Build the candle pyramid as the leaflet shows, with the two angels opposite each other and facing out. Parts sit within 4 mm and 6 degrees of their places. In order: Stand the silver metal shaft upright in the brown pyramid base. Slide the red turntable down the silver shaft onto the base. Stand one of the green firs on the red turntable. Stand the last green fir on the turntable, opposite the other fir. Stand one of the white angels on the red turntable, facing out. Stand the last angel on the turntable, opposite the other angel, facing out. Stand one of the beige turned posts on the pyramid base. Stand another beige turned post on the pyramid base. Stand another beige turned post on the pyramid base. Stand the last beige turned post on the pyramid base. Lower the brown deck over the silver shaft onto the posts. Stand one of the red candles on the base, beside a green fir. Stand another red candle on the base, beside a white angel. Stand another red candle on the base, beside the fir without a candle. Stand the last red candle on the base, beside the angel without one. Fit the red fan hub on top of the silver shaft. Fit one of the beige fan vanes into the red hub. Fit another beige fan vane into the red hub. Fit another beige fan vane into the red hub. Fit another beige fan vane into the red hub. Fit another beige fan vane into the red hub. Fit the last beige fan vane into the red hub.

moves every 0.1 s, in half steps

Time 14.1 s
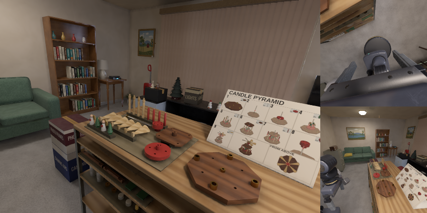C518 R545528252500600500572500431110e487497198

hold
R500496500
R500488500e500490500
R500478498e500476500
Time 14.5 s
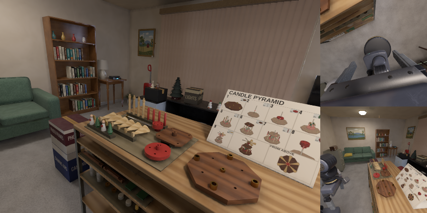C518 R544526252500600500572500431110e487497198

R500468498e498466500
R502460498e500462500
R502452500e502460502
R500450500e504460503
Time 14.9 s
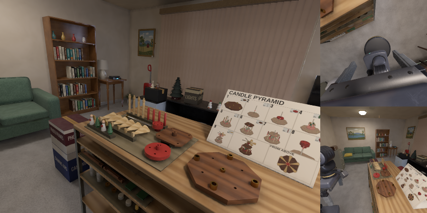C518 R545517252500600500572500431110e488489198

R500456500e502460500
R500460500e500460500
R502462498e500460500
R502460498e500460500
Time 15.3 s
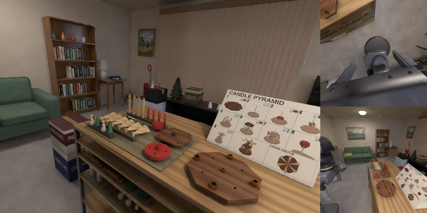C518 R545508252500600500572500431110e488480198

R500462500e500460500
R500460500e500460500
R500462498e500460500
R500460498e500460500
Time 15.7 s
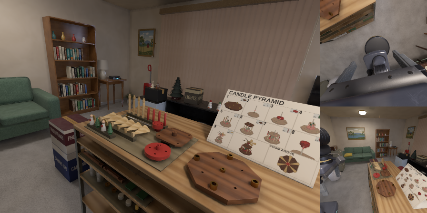C518 R544499252500600500572500431110e488471198

R500458500e500460500
R502460500e500460500
R502462498e500460500
R500460498e500460500
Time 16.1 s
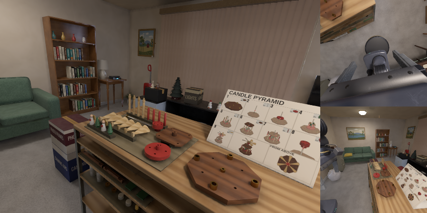C518 R545490252500600500572500431110e488462198

R500460500e500460500
R500462500e500460500
R502462498e500460500
R502460498e500460500
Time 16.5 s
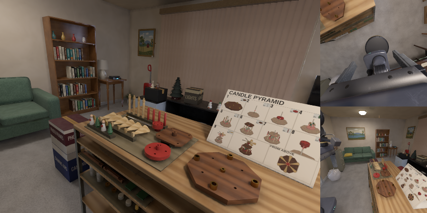C518 R545482252500600500572500431110e488454198

R500464500e498460500
R500472500e496460497
R500482498e496474497
hold
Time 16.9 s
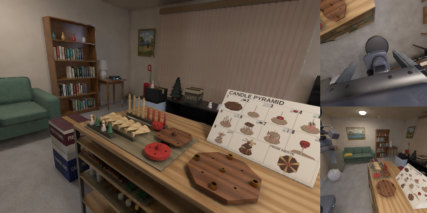C518 R544477252500600500572500431110e487446198

hold
hold
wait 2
B501502500
B503507501
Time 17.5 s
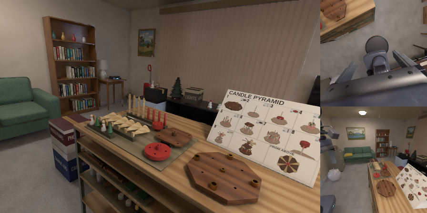C518 R544476252500600500572500431110e487446198

B507515502
B510522503
B514529503
B517535504
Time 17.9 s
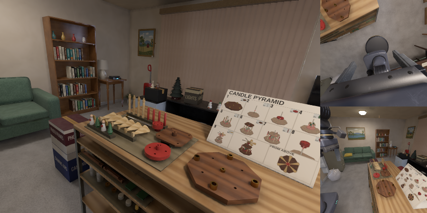C518 R540476262500600500573500431110e483446207

B519541505
B521547506
B523552507
B525556507
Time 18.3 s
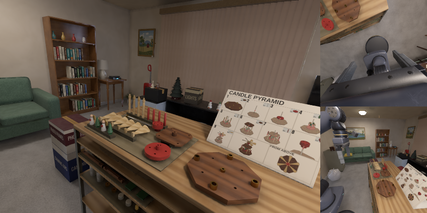C518 R531476283500600500574500433110e475446228

B527559507
B528561507
B529563508
B529563508
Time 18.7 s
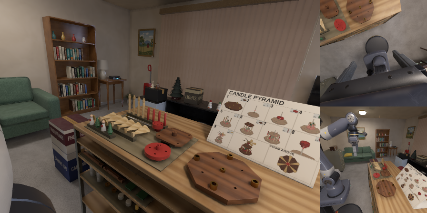C518 R520476308500600500575500434110e463446255

B530563508
B530564508
B528562507
B527559507
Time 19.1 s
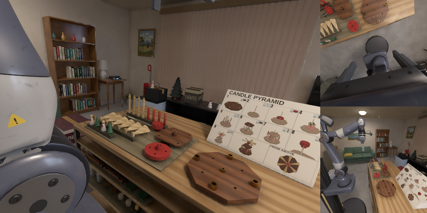C518 R504476341500600500577500436110e451446283

B526556507
B524552507
B521546506
B519541505
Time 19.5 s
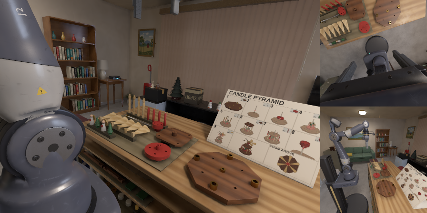C518 R492476365500600500578500438110e440446305

B516535504
B513529503
B510522503
B507515502
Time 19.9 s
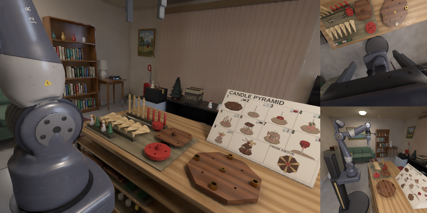C518 R485476379500600500579500439110e434446318

B504507501
hold
hold
hold
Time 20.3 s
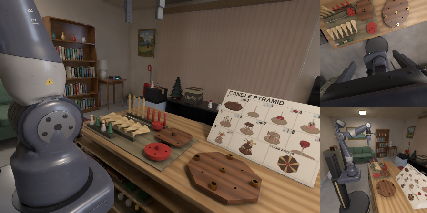C518 R484476380500600500579500439110e433446320

hold
hold
hold
R501506504500500500460
R500514512500500500460
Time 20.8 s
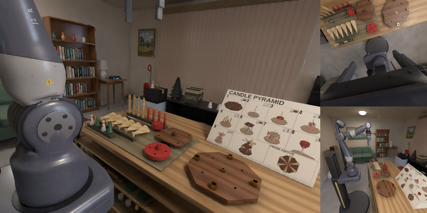C518 R484477381500600500579500439108e433446320

R500522518500502500460
R499530524500504502460
R500540532499508504460
R498550542499512506460
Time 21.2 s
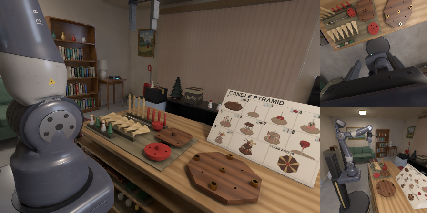C518 R484483386499600500577501436072e435445322

R497562554499522508460
R496572560499530510460
R495578566498534512468
R495578566498534514500
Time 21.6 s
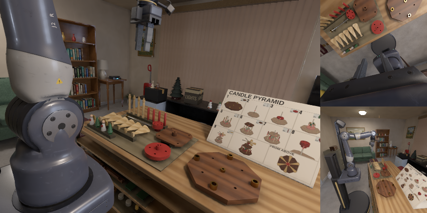C518 R483499399491600499562504422036e441445330

R495578566500534514500
R495578566502536512500
R493576568502536512500
R493576566504534513500
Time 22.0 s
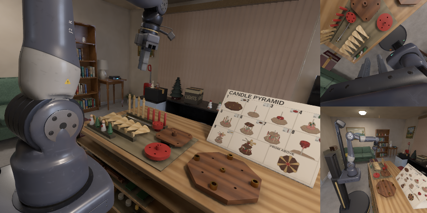C518 R481516414481598502539509408022e449446342

R495578568504536513500
R497576568506536513500
R497576568506536513500
R497576568506536513500
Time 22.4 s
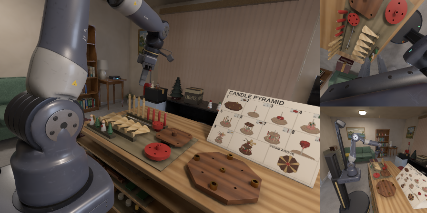C518 R480533429474596511512514402022e456449354

R497576570509536511500
R497576570509536509500
R497574568509536509500
R499576570511538510500
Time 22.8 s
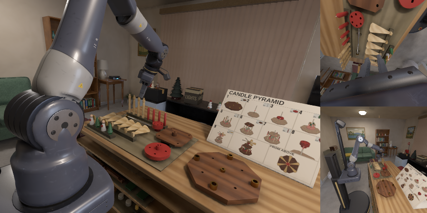C518 R479550445470593523483519403022e462455367

R499574568511538510500
R501576571511538510500
R501574571511536508500
R501576569511536508500
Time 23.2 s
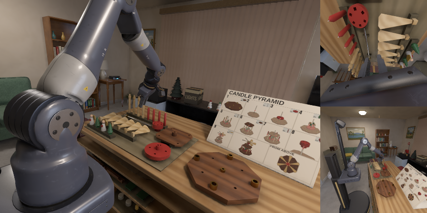C518 R479567461472589537456523413022e466463379

R502574561511528506500
R501568553508520503500
R501554538506512501500
R501542524504506499500
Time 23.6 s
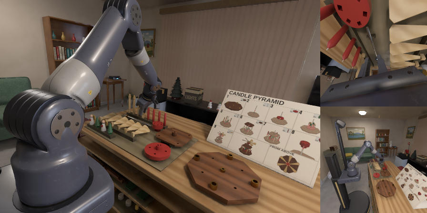C518 R479582472476586546442525423022e469473390

R500530512
R499520504
R500516500
R500510498
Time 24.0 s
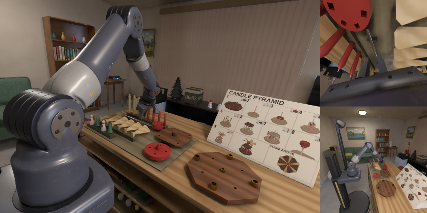C518 R479588474477585547441526424022e469477394

R500504498
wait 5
R501498496
R501496496
R501496496
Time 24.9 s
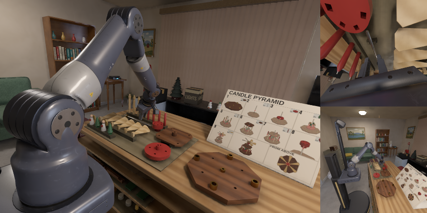C518 R479589474477585547441526424022e470477394

hold
hold
R502512498
R504528499502502502500
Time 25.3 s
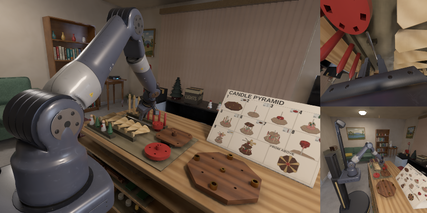C518 R479591474477585547441526424022e470478394

R503532496
R501524496500500500500
R500518498
R500512498
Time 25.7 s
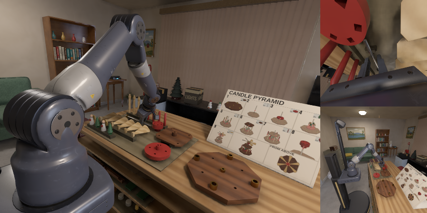C518 R480596474477585547441526424022e471481397

R500506498
hold
hold
hold
R500498498500500500478
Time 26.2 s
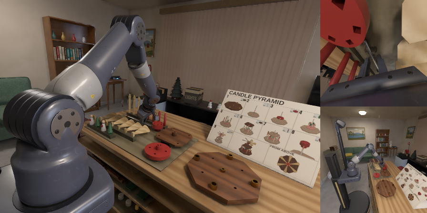C518 R480597474477585547441526424022e472482397

hold
hold
hold
hold
hold
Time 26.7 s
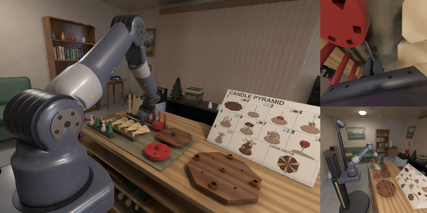C518 R480597474477585547441526424007e472482397

R501492496
R501484496
R500474498
R500464498
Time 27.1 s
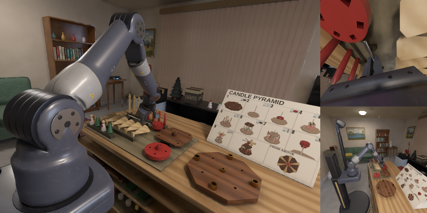C518 R480593474477585547441526424007e471480396

R505452493
R512442483
R524430475496502497500
R531416464493504493500
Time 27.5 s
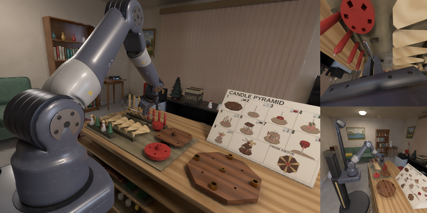C518 R484580470479587545440525424007e470473390

R539412453490506487500
R544420441484508482500
R549432434479510479500
R552444428477512477500
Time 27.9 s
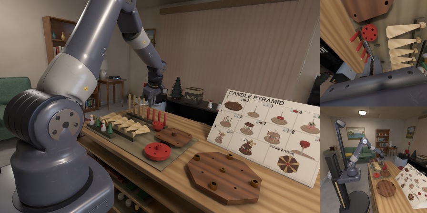C518 R492565459492593537439525424007e466462377

R552460424475514476500
R551472422473514478500
R551480422473514478500
R555482423473514478500
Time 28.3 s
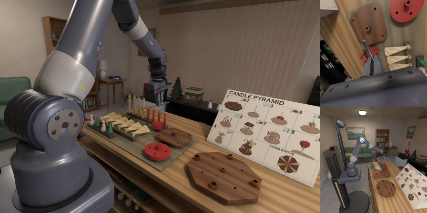C518 R505558441513598515435520427007e463457370

R557484421473514478500
R557484423472514480500
R558486427470514482500
R562486430470516482500
